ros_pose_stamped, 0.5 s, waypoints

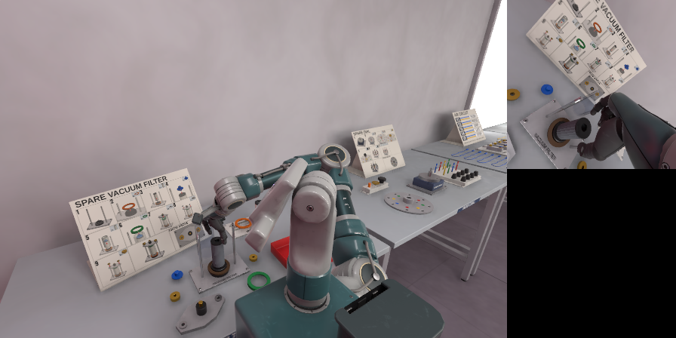R 462 10 150, 4 -17 -99, 97 26 -1, 38, tips 15 10 125, 16 83 126, 7 43 74, -10 40 66, -21 39 60. Base. Camera -204 253 657, 80 -47 -37, -51 -86 -2
pose: {position: {x: 0.4624, y: 0.0103, z: 0.1504}, orientation: {x: 0.605, y: 0.792, z: -0.054, w: 0.066}}
gripper: {position: 0.0383}
thumb: {thumb_x: 0.0150, thumb_y: 0.0097, thumb_z: 0.1247}
index: {index_x: 0.0155, index_y: 0.0830, index_z: 0.1257}
middle: {middle_x: 0.0066, middle_y: 0.0431, middle_z: 0.0739}
ring: {ring_x: -0.0098, ring_y: 0.0401, ring_z: 0.0659}
little: {little_x: -0.0214, little_y: 0.0392, little_z: 0.0598}
base: {forward: 0.0000, left: 0.0000, turn_left: 0.000}

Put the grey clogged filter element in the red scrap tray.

pose: {position: {x: 0.4617, y: 0.0099, z: 0.1338}, orientation: {x: 0.606, y: 0.791, z: -0.055, w: 0.066}}
gripper: {position: 0.0388}
thumb: {thumb_x: 0.0150, thumb_y: 0.0098, thumb_z: 0.1247}
index: {index_x: 0.0155, index_y: 0.0831, index_z: 0.1257}
middle: {middle_x: 0.0066, middle_y: 0.0431, middle_z: 0.0740}
ring: {ring_x: -0.0098, ring_y: 0.0402, ring_z: 0.0661}
little: {little_x: -0.0213, little_y: 0.0392, little_z: 0.0598}
base: {forward: -0.0003, left: 0.0004, turn_left: 0.000}
